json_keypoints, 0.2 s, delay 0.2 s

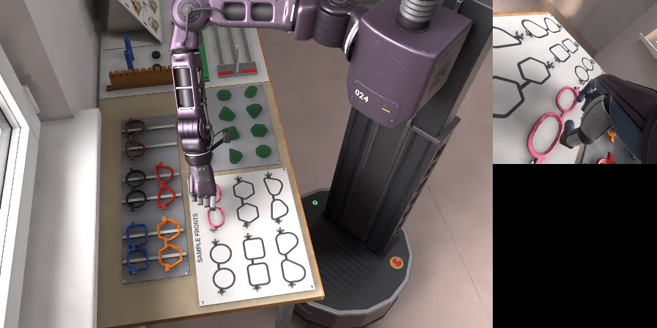R 422 -222 32, 0 0 -100, 59 80 0, 22, tips 14 15 91, 14 63 91, 5 37 62, -8 34 55, -18 33 50. Base. Camera 850 285 1119, -43 -39 -82, -67 74 1
{"arm": {"points": [422.9, -221.9, 152.3, 410.0, -239.0, 32.4, 434.8, -205.5, 32.2], "thumb": [13.5, 15.4, 90.5], "index": [13.6, 62.5, 91.0], "middle": [5.3, 36.9, 62.3], "ring": [-8.3, 34.0, 55.0], "little": [-18.2, 32.7, 49.6]}, "base": [0.0, 0.0, 0.000]}

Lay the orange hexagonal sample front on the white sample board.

{"arm": {"points": [475.7, -221.0, 156.5, 463.0, -237.4, 36.6, 487.5, -205.4, 36.4], "thumb": [13.5, 16.4, 90.3], "index": [14.0, 62.5, 91.8], "middle": [5.3, 36.6, 62.4], "ring": [-8.3, 34.0, 55.3], "little": [-17.6, 33.0, 49.8]}, "base": [0.0, -0.1, 0.001]}
